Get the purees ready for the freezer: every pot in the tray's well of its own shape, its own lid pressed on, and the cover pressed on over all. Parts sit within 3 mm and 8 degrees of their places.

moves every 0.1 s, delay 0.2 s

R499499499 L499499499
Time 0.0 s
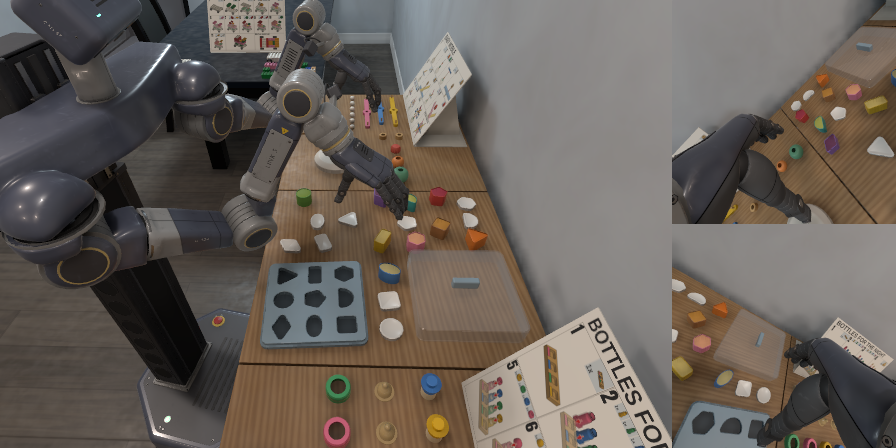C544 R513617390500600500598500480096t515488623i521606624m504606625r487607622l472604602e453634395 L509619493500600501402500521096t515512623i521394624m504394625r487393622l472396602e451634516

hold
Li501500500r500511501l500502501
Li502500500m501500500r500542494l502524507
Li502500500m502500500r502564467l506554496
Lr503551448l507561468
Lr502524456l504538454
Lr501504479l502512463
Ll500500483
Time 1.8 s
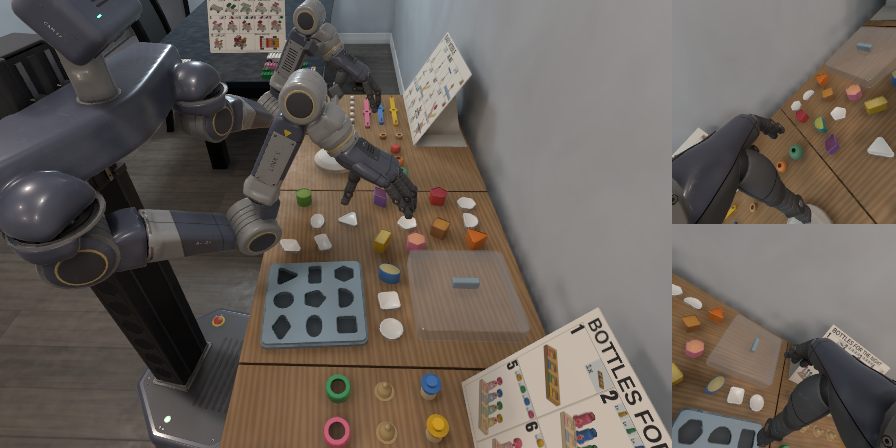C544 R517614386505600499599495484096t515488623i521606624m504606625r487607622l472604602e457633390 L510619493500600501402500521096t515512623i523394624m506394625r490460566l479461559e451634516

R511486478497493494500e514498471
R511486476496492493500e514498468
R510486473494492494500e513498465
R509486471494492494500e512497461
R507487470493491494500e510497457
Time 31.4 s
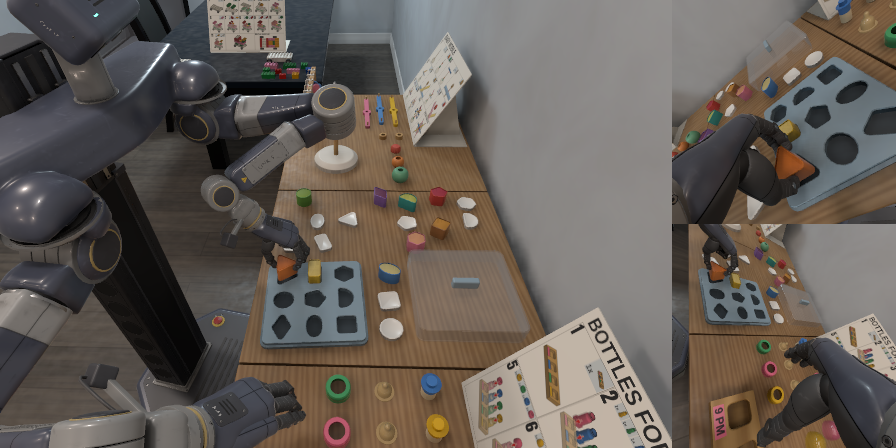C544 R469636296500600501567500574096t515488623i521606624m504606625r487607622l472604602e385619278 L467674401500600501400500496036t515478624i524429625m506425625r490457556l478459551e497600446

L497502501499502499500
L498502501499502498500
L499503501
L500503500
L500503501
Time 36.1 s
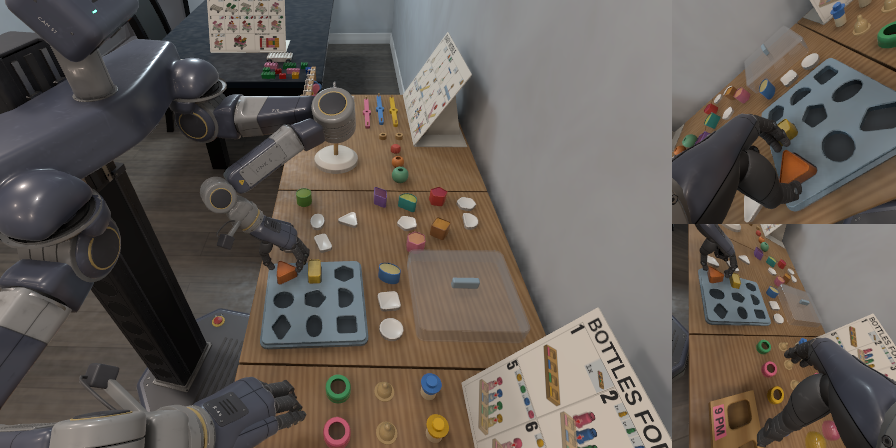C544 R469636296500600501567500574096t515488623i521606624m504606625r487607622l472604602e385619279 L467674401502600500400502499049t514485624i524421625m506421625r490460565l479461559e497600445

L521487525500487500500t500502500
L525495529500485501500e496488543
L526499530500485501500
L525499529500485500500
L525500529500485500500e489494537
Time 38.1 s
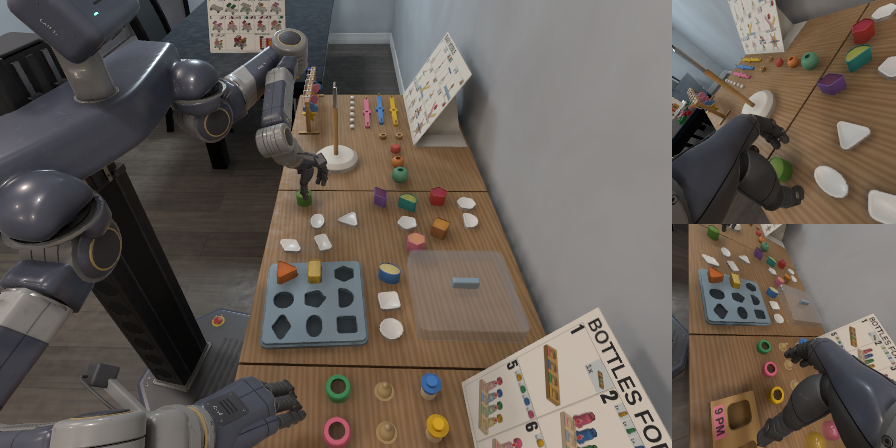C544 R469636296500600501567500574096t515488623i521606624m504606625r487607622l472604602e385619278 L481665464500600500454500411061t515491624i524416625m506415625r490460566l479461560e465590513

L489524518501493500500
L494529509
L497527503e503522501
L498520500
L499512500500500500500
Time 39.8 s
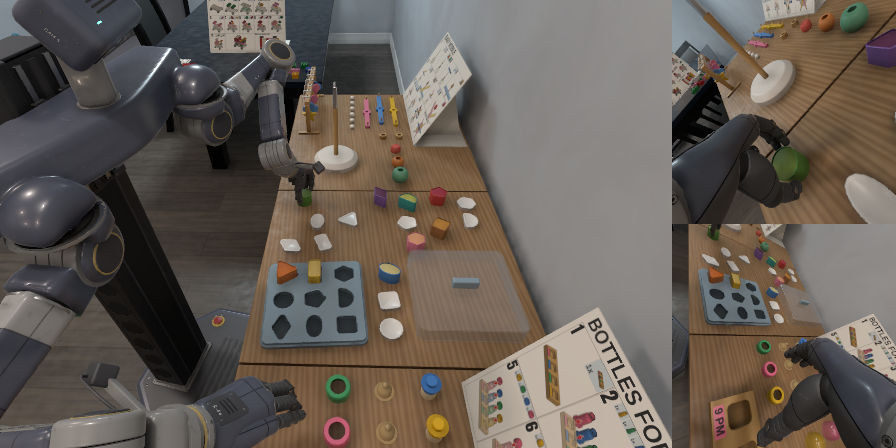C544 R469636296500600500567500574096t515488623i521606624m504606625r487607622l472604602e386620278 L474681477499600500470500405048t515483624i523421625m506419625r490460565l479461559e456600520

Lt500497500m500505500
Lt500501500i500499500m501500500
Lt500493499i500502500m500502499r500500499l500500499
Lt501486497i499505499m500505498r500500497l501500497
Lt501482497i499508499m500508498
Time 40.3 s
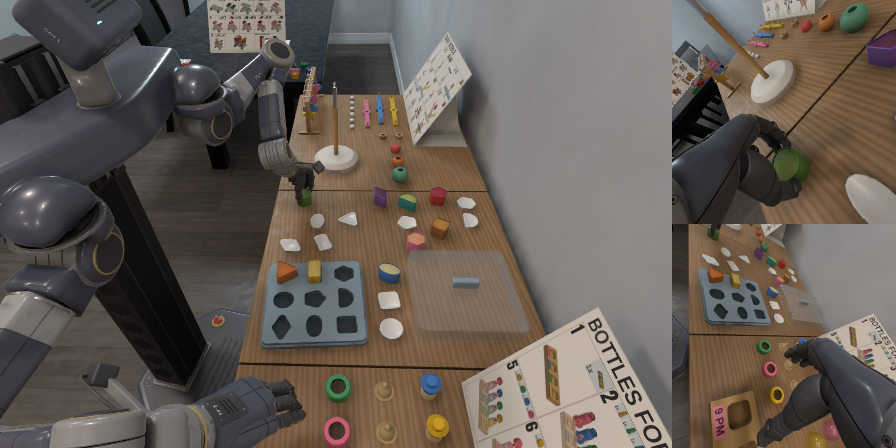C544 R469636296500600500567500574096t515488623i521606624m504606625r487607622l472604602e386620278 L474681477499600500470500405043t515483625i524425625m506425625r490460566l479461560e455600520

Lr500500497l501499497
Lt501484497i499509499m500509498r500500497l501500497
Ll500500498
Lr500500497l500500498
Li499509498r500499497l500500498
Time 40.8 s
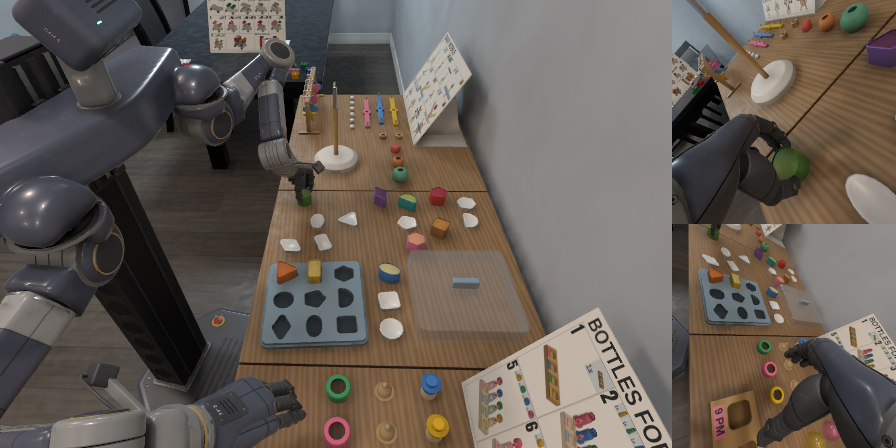C544 R469636296500600500567500574096t515488623i521606624m504606625r487607622l472604602e386620278 L474681477499600500470500405040t515480624i524426625m506425625r490460562l479461555e455600520

hold
Lr500499497l500499498
L499501500
hold
Lt501483497r500499499l500499499
hold
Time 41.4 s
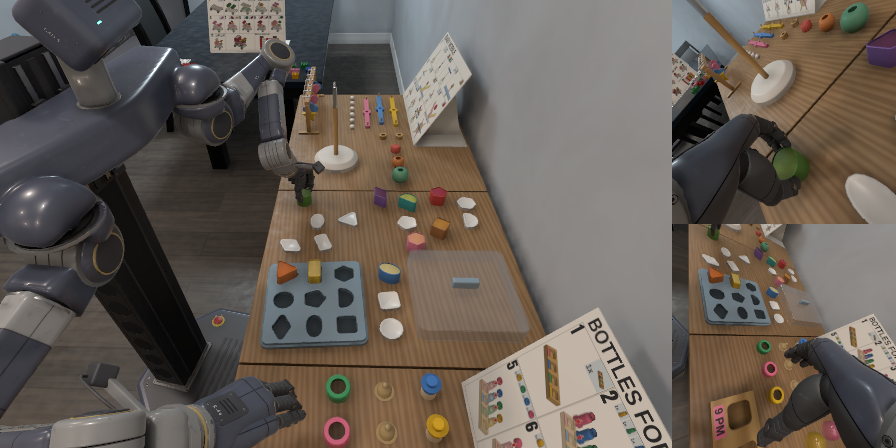C544 R469636296500600500567500574096t515488623i521606624m504606625r487607622l472604602e386620278 L474681477499600500470500405040t515480624i524426625m506425625r490459557l478459551e455600520

hold
L500497500r499499499l500499500
L500492500e501492500
L499484500
L499479500
L500473497500502500500
L504470492500504500500e499481497
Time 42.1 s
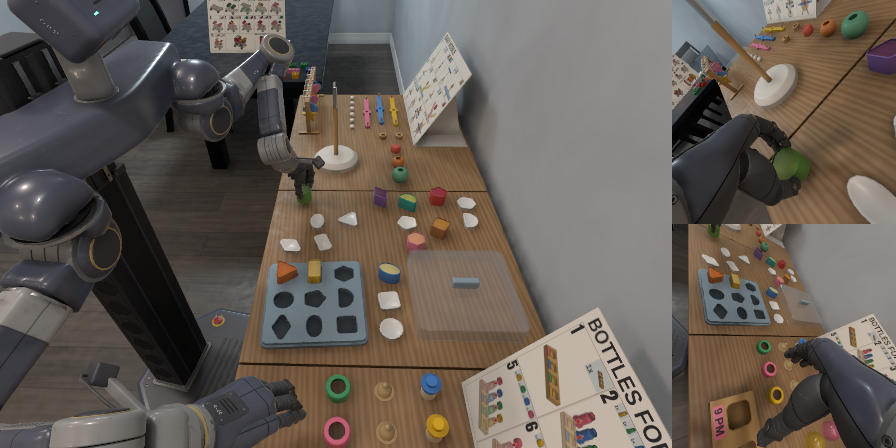C544 R470636296500600501567500574096t515488623i521606624m504606625r487607622l472604602e385619278 L474676477499600500470500405040t515480624i524426625m506425625r490458556l478458551e455597520

L509478483500505500500e515483488
L513487475500507500500e529490481
L515494472500508500500
L516498472500507500500
L515500471499507500500
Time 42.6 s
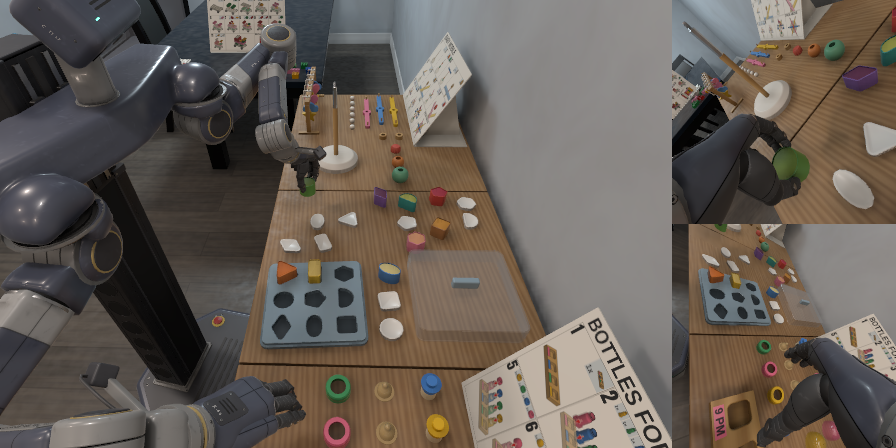C544 R469635296500600500567500574096t515488623i521606624m504606625r487607622l472604602e385620278 L479665468499600501461500408040t515480624i524426625m506425625r489458556l478458551e460589516

L515500470499508500500e530502473
L515501470500508500500e528494470
L515502470500508499500
L516500470500508499500e519494471
L516498471499508500500e516486470
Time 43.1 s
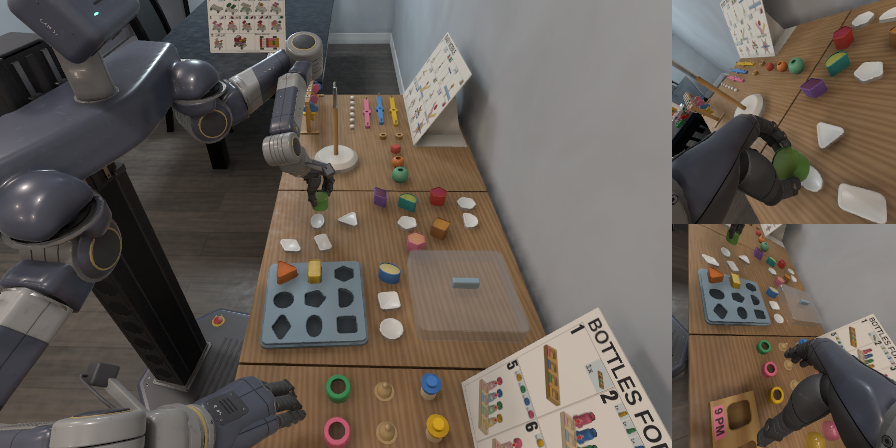C544 R469636296500600501567500574096t515488623i521606624m504606625r487607622l472604602e385619278 L489666450499600501447500415040t515480624i524426625m506425625r489458556l478458551e480590499

L514498470499508500500
L511499470500507500500e514499473
L504500470500507500500
L496499469499508499500e512501470
L488499470499508500500e510492465
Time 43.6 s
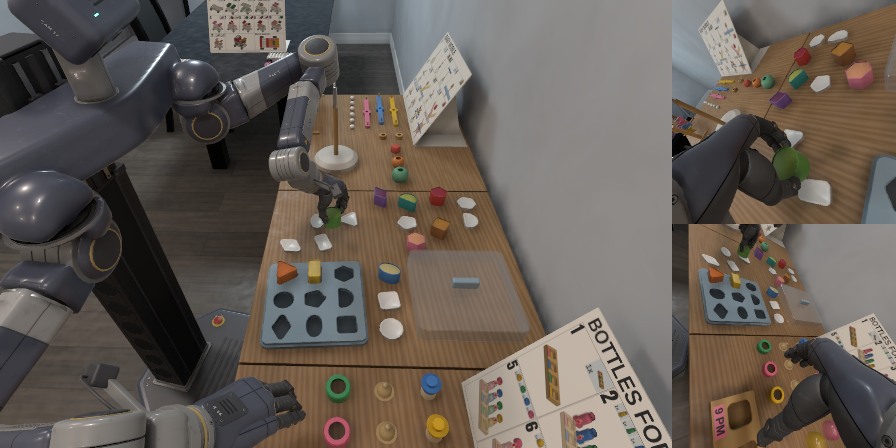C544 R469636296500600500567500574096t515488623i521606624m504606625r487607622l472604602e385619278 L496665434499600501436500423040t515480624i524426625m506425625r489458556l478458551e488587486

L483500472500508500500e508490463
L482500473500508500500
L481500473499507500500
L481500473499507500500e505504466
L480500473500508500500e501495462
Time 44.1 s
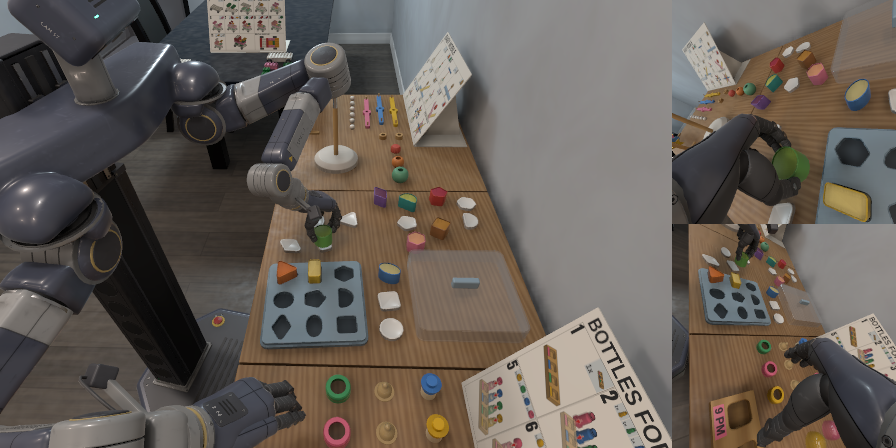C544 R469636296500600501567500574096t515488623i521606624m504606625r487607622l472604602e385619278 L489665417499600501425500433040t515480624i524426625m506425625r489458556l478458551e493586467

L480500473500508500500e497490460
L480499472499508500500
L480499472499508500500
L480500473500507501500e495505466
L481500473500507500500
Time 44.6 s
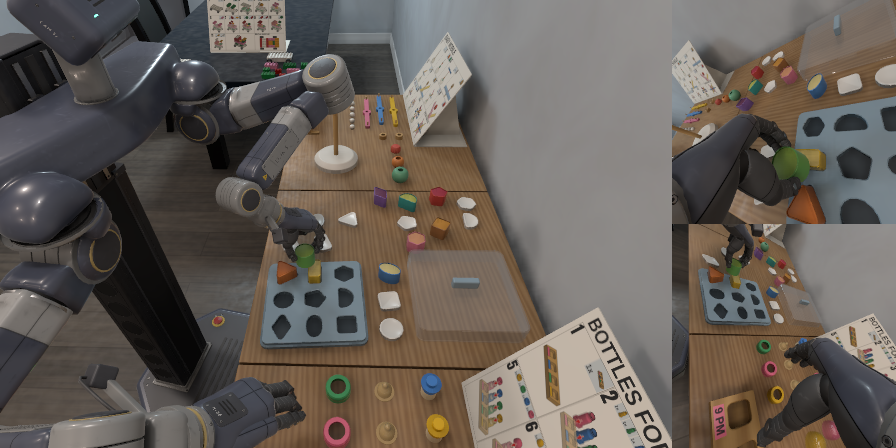C544 R469636296500600501567500574096t515488623i521606624m504606625r487607622l472604602e385619278 L477665399500600501415500447040t515480624i524426625m506425625r489458556l478458551e494585443

L481502473500508500500e489497467
L483507474499507500500e487494467
L486511477499505500500
L490516487
L495518496e497511489
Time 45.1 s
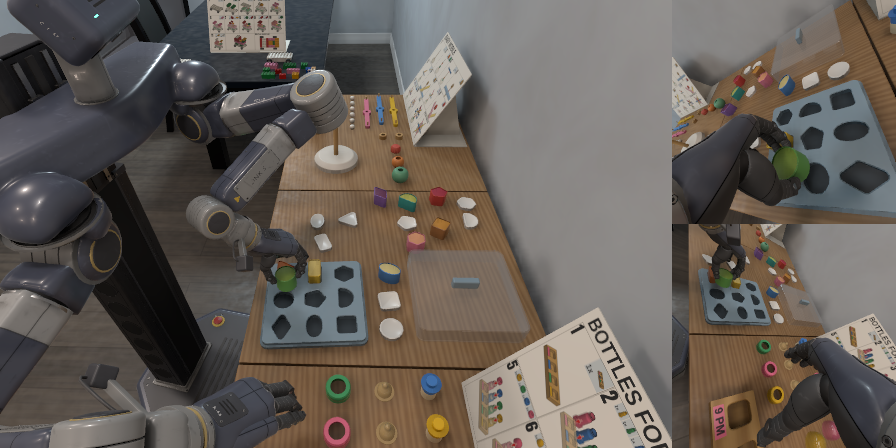C544 R469635296500600501567500574096t515488623i521606624m504606625r487607622l472604602e385619278 L469667385500600501410500457040t515480624i524426625m506425625r489458556l478458551e490585428

L498513501
L499507502
hold
Lt502483496i500508499m499509498r500499500
hold
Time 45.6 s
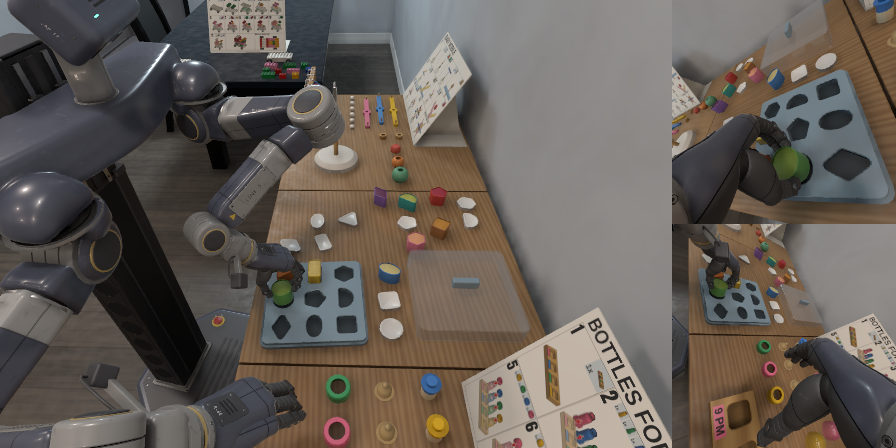C544 R469636296500600500567500574096t515488623i521606624m504606625r487607622l472604602e385619278 L467675383499600501409500458040t515480624i524426625m506425625r489458556l478458551e489589421

hold
hold
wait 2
L500499502
hold
hold
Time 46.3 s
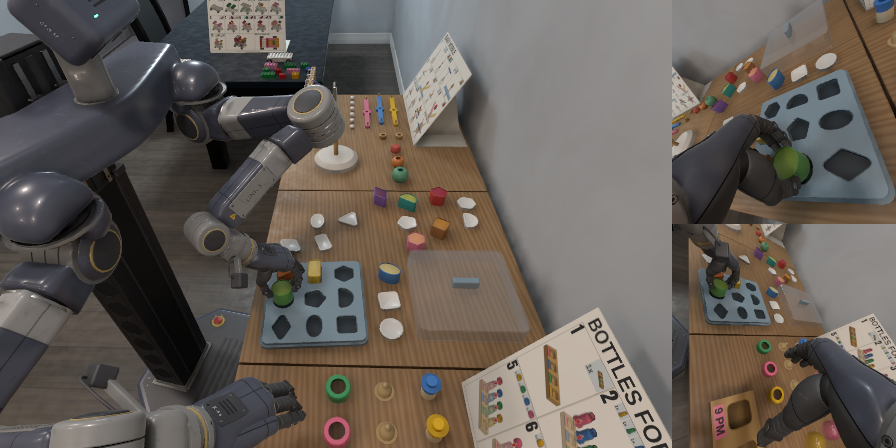C544 R469636296500600501567500574096t515488623i521606624m504606625r487607622l472604602e385619278 L467674383499600501409500458039t516480624i524426625m505425625r490457556l478458551e489589422

L499500501
hold
L499501501
L498502501501500500500
L498503501
L499503501500500499500
L499503501
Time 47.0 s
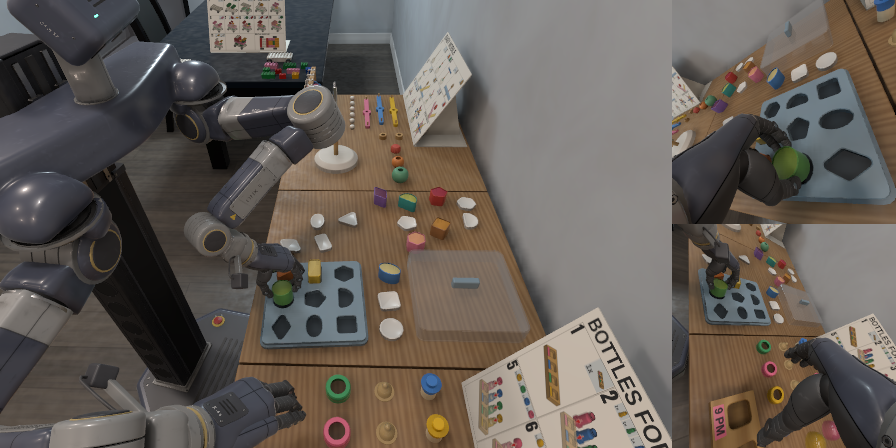C544 R469636296500600501567500574096t515488623i521606624m504606625r487607622l472604602e385619278 L467675383499600501409500458039t516480624i524426625m505425625r490457556l478458551e489590421

L499502502
L499502502
L500502502
L500503501
L500503501
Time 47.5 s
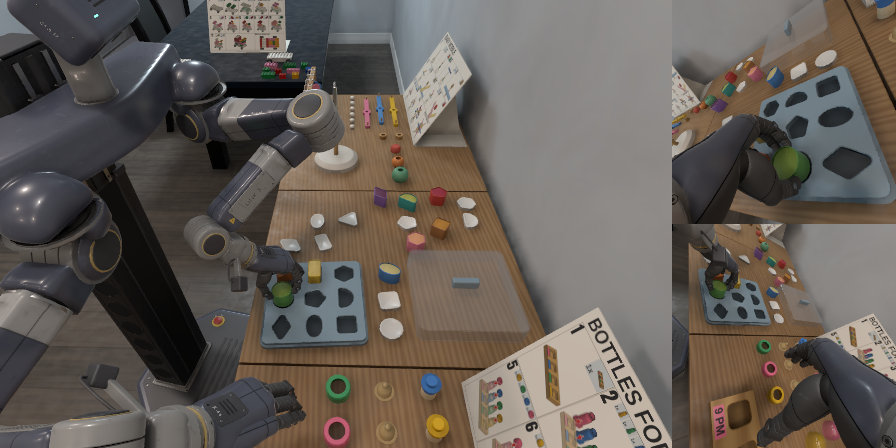C544 R469636296500600501567500574096t515488623i521606624m504606625r487607622l472604602e385619278 L467677384500600501409501458039t516480624i524426625m505425625r490457556l478458551e488591420

L499499501
hold
Lt499483496m500508498
hold
hold
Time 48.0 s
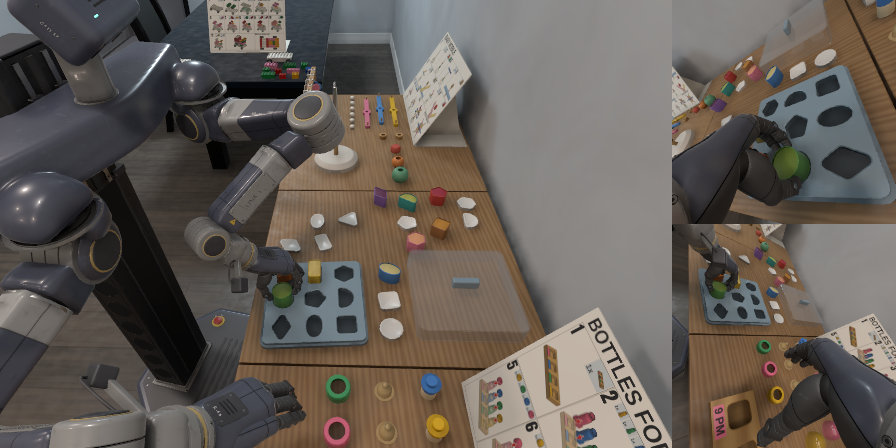C544 R469636296500600501567500574096t515488623i521606624m504606625r487607622l472604602e385619278 L467677383500600501409501458039t516480624i524426625m505425625r490457556l478458551e489592420

hold
hold
L500501501500499500500
L500503501501499500500
L500504501501499500500
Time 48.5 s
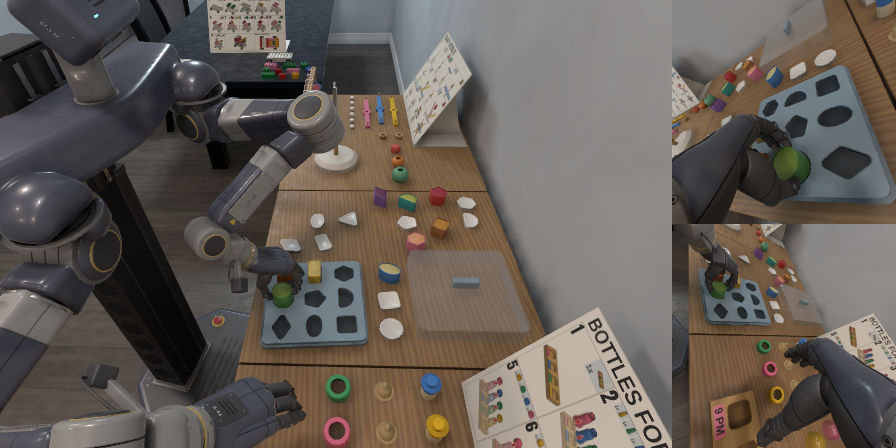C544 R469636296500600501567500574096t515488623i521606624m504606625r487607622l472604602e385619278 L467677383500600501409501458039t515480624i524426625m506425625r490457556l478458551e488592420

L500503500501499500500
L500502500
L499501501
L499501501
hold
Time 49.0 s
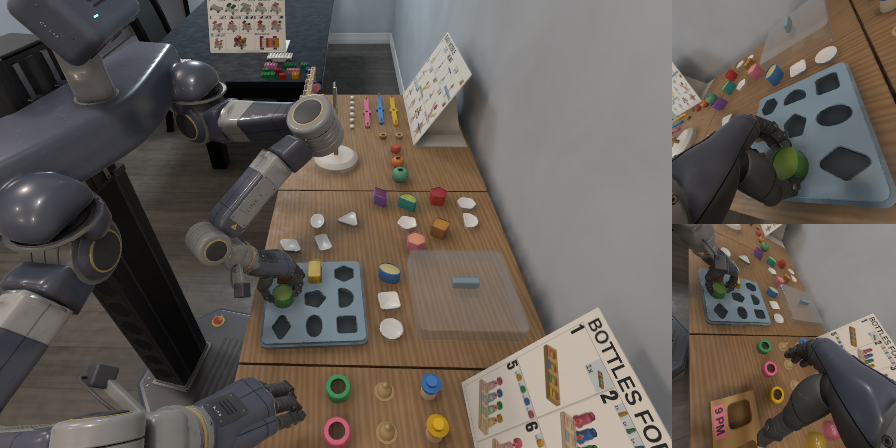C544 R469636296500600501567500574096t515488623i521606624m504606625r487607622l472604602e385619278 L467679383500600503410501456039t515480624i524426625m506425625r490457556l478458551e488593419

L500501501t502483497
hold
L499500502500499500500
hold
L499501501
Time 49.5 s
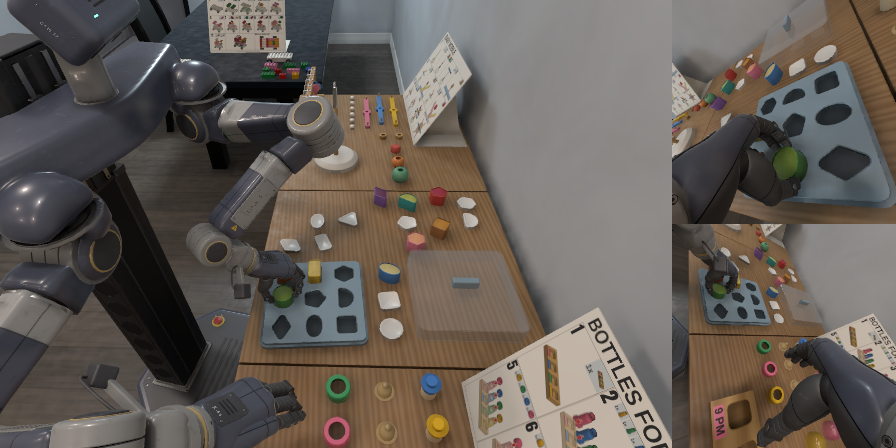C544 R469636296500600501567500574096t515488623i521606624m504606625r487607622l472604602e385619278 L467680383500600503410501456040t515480624i524426625m506425625r490457556l478458551e488594419

hold
L499499501
hold
L500500501
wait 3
Lt501484497i498508499
Lt501492499i499504499m500504499
Lt500501500i501500500m500499500
Lt500502500i501498500m500498500
Lt500502500i500497500m500497500
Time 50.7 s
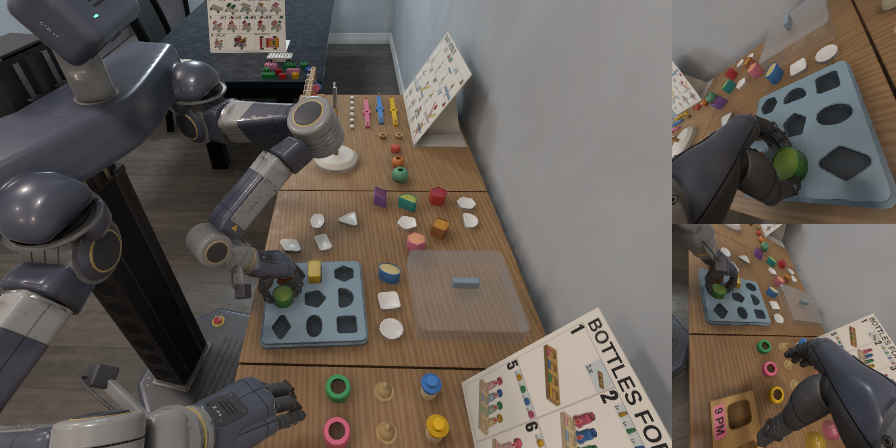C544 R469636296500600501567500574096t515488623i521606624m504606625r487607622l472604602e385619278 L467680383500600503410501456041t515481624i524426625m506425625r490457556l478458551e488594419

Lt500503500i500496500m500496500
Lt500505500i500495500m500496500r500502502l500501502
Lt500504500i499497500r500502504l500501503
Lt500502500i499498500r500502507l501502505
Lm501500500l501501503
hold
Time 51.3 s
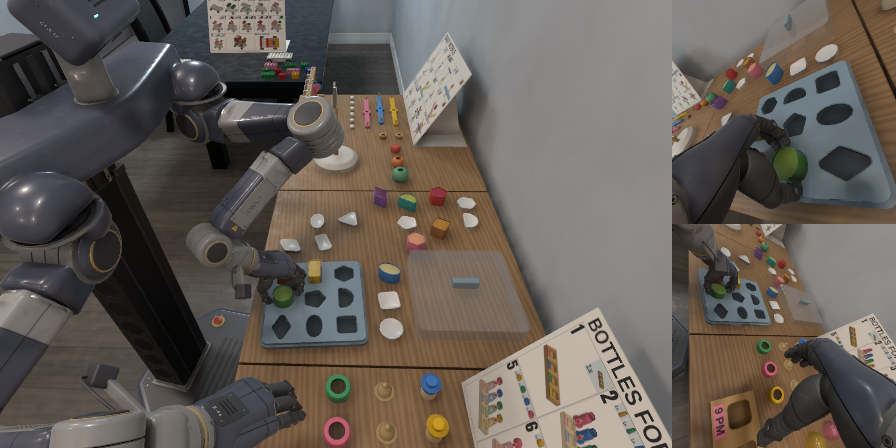C544 R469636296500600501567500574096t515488623i521606624m504606625r487607622l472604602e385619278 L467680383500600503410501456052t515487624i524420625m506419625r490459559l478459553e488594419

Lr500500502l500500502
Lr500500502
Lr500500502
Ll500500502
hold
L499497501
L499492500l501501501
L499485501
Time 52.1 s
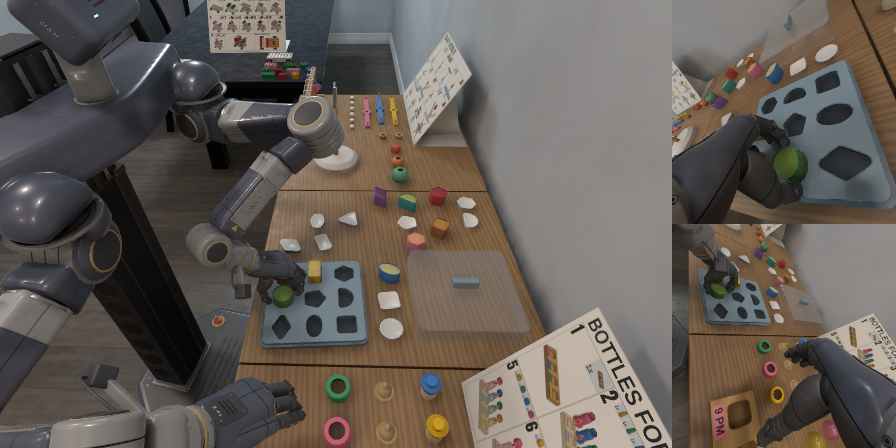C544 R469636296500600501567500574096t515488623i521606624m504606625r487607622l472604602e385619278 L467680383500600503410501456052t515487624i524420625m507419625r490459565l478460559e488594419

L499479503
L503475508
L510473514e505479523
L510480514e506487522
L504491508e507506513
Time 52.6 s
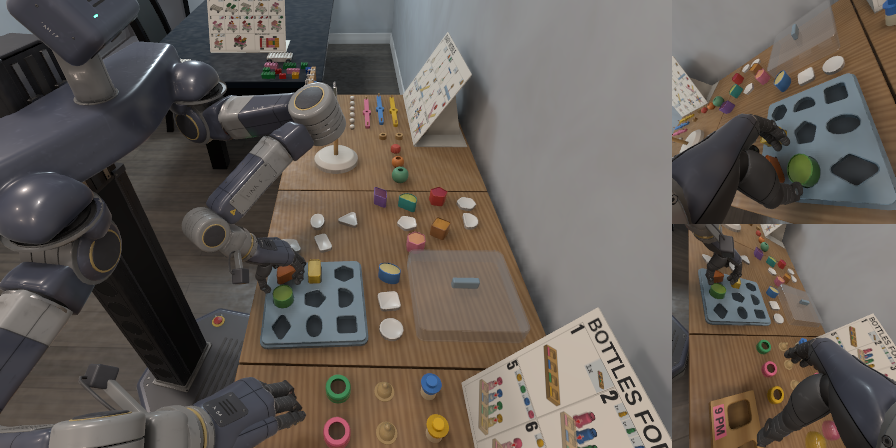C544 R469636296500600501567500574096t515488623i521606624m504606625r487607622l472604602e385619278 L469668386500600503410501456052t515487624i524420625m507419625r490459566l479461560e490586426

Le507517506
L502500504500500500500
L511499516e504491519
L519498528e503476531
L522498533
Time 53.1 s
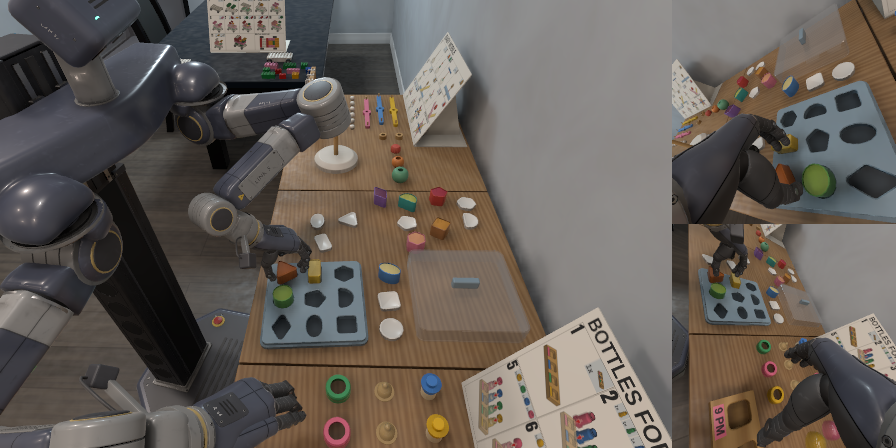C544 R469636295500600501567500574096t515488623i521606624m504606625r487607622l472604602e385619278 L473665391500600503410501456052t515487624i524420625m507419625r490459566l479461560e493587433

L522499533e503486541
L522500533e503494544
L522500533
L522501532499499500500
L522501532
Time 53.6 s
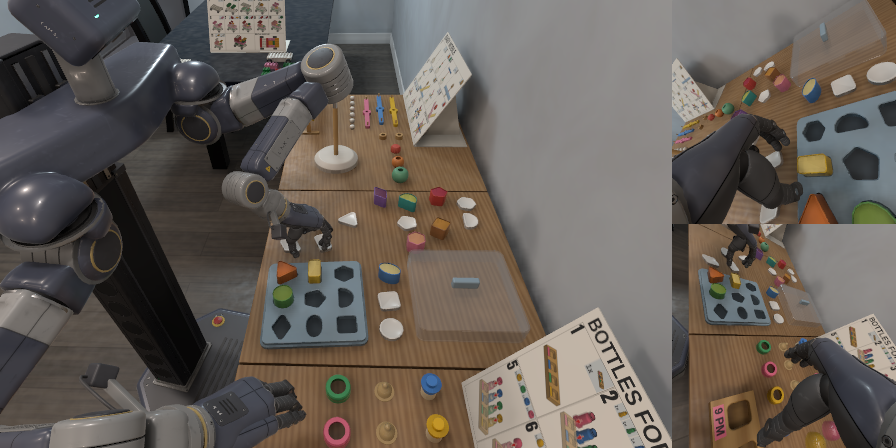C544 R469636296500600501567500574096t515488623i521606624m504606625r487607622l472604602e385619278 L484665407499600503410501456052t515487624i524420625m507419625r490459566l479461560e493581452

L521500533
L521500533e489508550
L522500532e488519553
L522500532e484522551
L522499532e479522549
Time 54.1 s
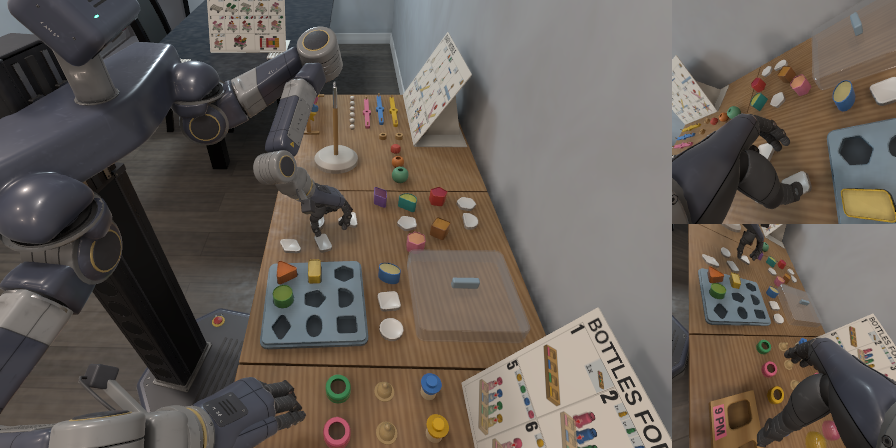C544 R469636296500600501567500574096t515488623i521606624m504606625r487607622l472604602e385619278 L496666425499600502411500455052t515487624i524420625m507419625r490459566l479461560e489581478

L521499533e475519545
L521499533
L521499532e473510533
L522499532
L522498533499499499500
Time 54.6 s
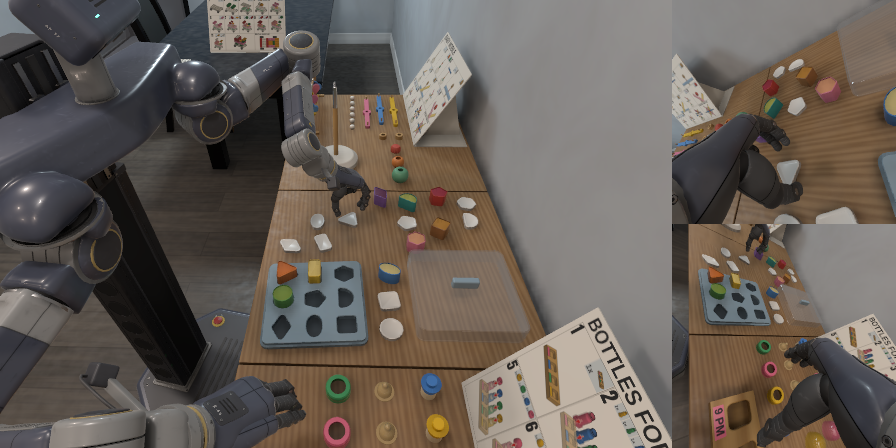C544 R469635296500600501567500574096t515488623i521606624m504606625r487607622l472604602e385619278 L508665443499600502411500455052t515487624i524420625m507419625r490459566l479461560e476590503

L522497533
L521497533
L521498533
L521500532
L521504530e488501507
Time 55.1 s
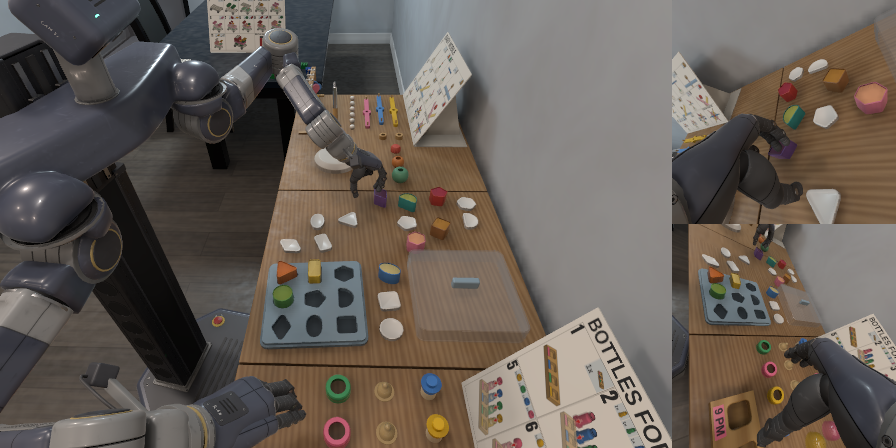C544 R469636296500600501567500574096t515488623i521606624m504606625r487607622l472604602e385619278 L520664461499600501411500454052t515487624i524420625m507419625r490459566l479461560e461592516

L519510527500499500500
L513521519
L507529511
L502528504e504516500
L500522501
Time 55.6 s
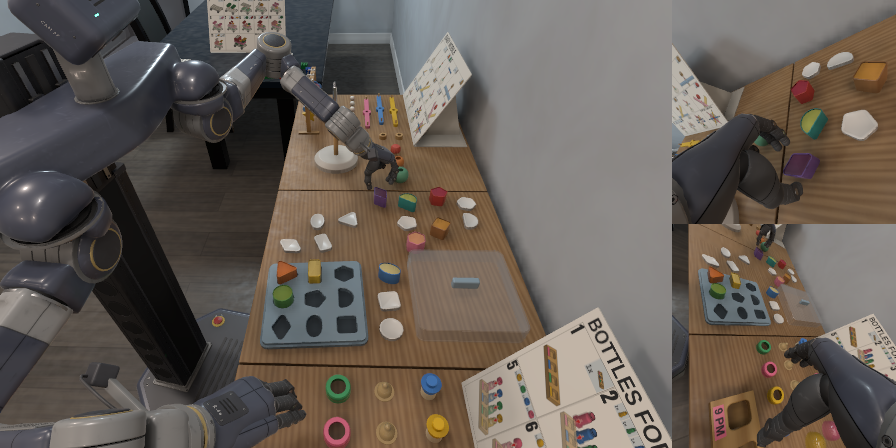C544 R469636296500600500567500574096t515488623i521606624m504606625r487607622l472604602e385619278 L530672475499600501411499454052t515487624i524420625m507419625r490459566l479461560e455595520

L499515500
L499509500
hold
L500500500
hold
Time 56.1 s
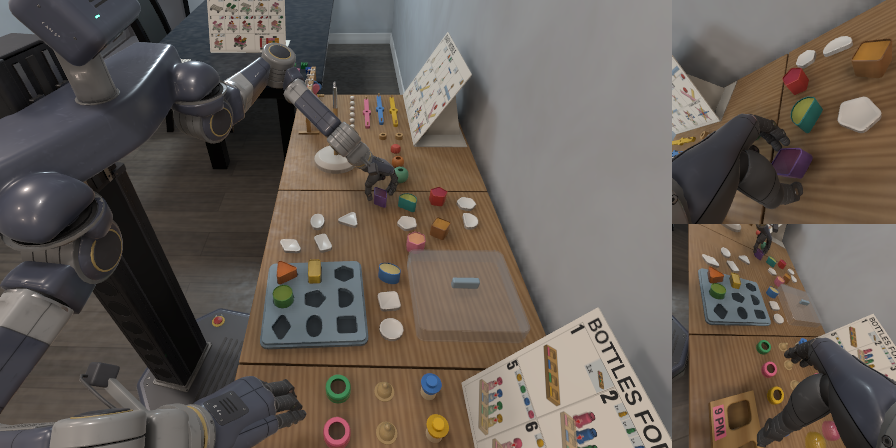C544 R469635296500600500567500574096t515488623i521606624m504606625r487607622l472604602e385619278 L530681476499600501411500454052t515487624i524420625m507419625r490459566l479461560e456602520

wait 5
L499500501t500499500
L499501501t500495500i500502500m500503500l500500499
Lt500497500i500503500m500504500l500500499
L500500501t500495500i500505500m500505500l500499500
Lt500496500i500505500m500505500l500500501
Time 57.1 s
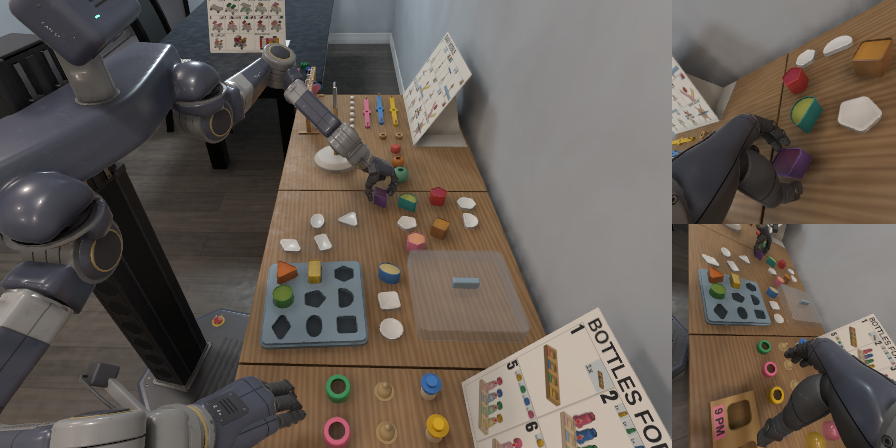C544 R469636296500600500567500574096t515488623i521606624m504606625r487607622l472604602e385619278 L530681476499600501411500454049t515484625i524421625m507421625r490459566l479461559e457602520

Lt500496500i500505500m500505500
Lt500496500i500505500m500505500
Lt500496500i500505500m500505500
Lt500496500i500505500m500505500
Lt500501500i500506500m500500499
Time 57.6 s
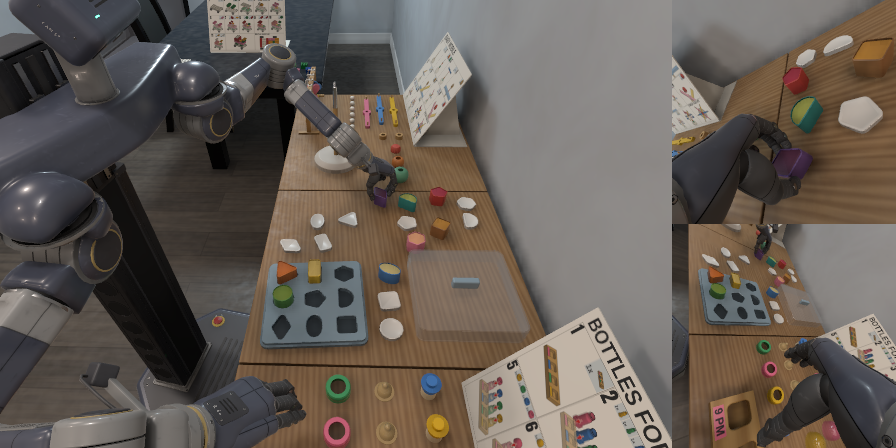C544 R469636296500600500567500574096t515488623i521606624m504606625r487607622l472604602e385619278 L530681476499600501411500454036t515479625i524428626m507428626r490459566l479461560e457602520

Lt500494499i500502499m500503499l500500499
Lt501487497i499504499m500505498r500500498l500500497
Lt501485497m500506499r500500497l501500497
Li499505499
L499499500i499507499m499507498r500500497l501499497
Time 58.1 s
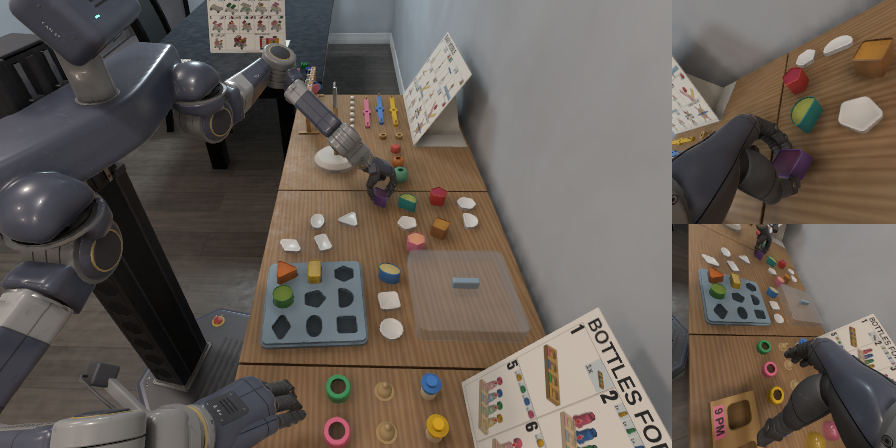C544 R469636296500600500567500574096t515488623i521606624m504606625r487607622l472604602e385619278 L530681476499600501411500454033t515478624i524430625m507430625r490459565l479461558e457602520

L499496500r500500497
L499491500
L499483501m500507498r500499497l500500498e498488501
L498477500
L497472496500501500500
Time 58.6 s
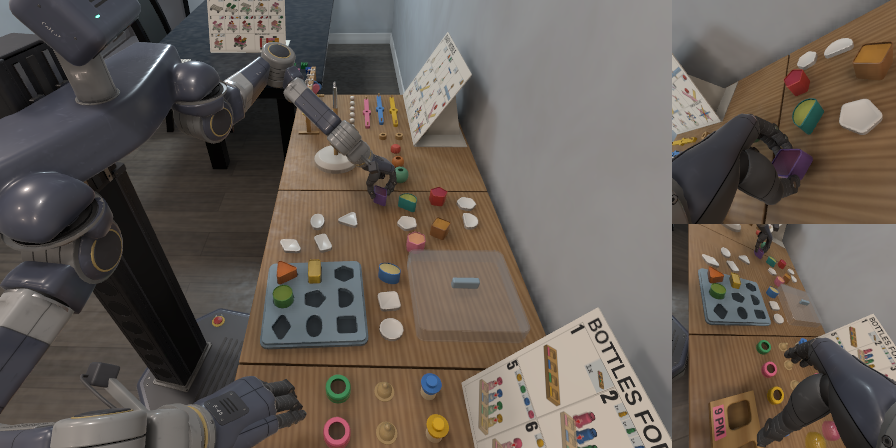C544 R470635296500600501567500574096t515488623i521606624m504606625r487607622l472604602e385619278 L530677476499600501411500454032t515478624i524431626m506430625r490459560l479460554e456600520

L494471491500502500500r500499497l500499498e497481498
L489477482500503500500
L484487474500504500500
L482494471500504500500i499506498r500499499l500499499e511496494
L481499471499503500500
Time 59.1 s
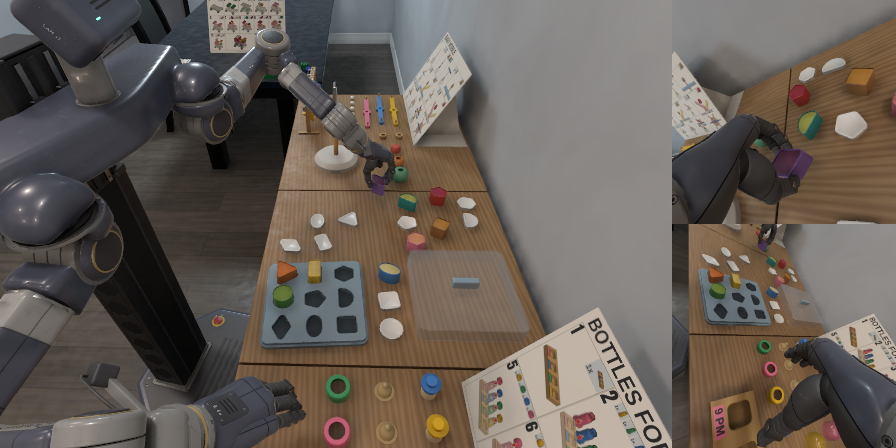C544 R469635296500600500567500574096t515488623i521606624m504606625r487607622l472604602e385620278 L527666470500600501410500457032t515478624i524431626m506430625r490458557l479459552e455593520

L481501471499503500500
L482501470500504500500e519501488
L482500469500504501500
L482500470500503501500
L481501471500503500500e522503483
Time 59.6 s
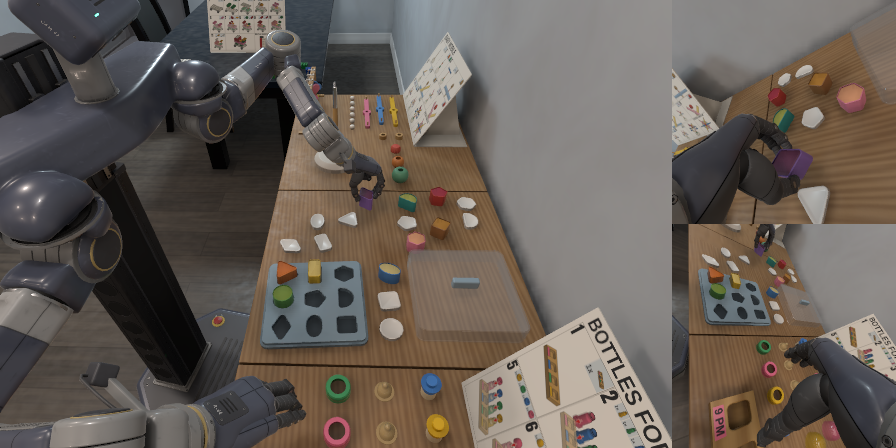C544 R470635296500600500567500574096t515488623i521606624m504606625r487607622l472604602e385619278 L517665453500600501407500463032t515478624i524431625m506430625r490457556l478458551e462592515

L481500471500504500500
L481499471500504500500
L481500471500503500500e523504476
L481500471500503500500
L481500471500504500500
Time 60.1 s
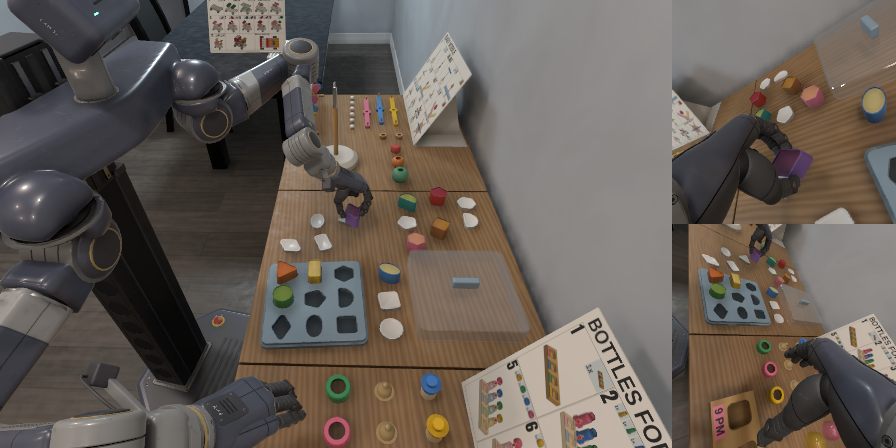C544 R469636296500600500567500574096t515488623i521606624m504606625r487607622l472604602e385619278 L507665436500600501405500469032t515478624i524431625m506430625r490457556l478458551e475595506

L481500471500504501500
L482499470500504501500e521504466
L483498470499503500500
L484499470499503500500
L482499470500504500500e515505461
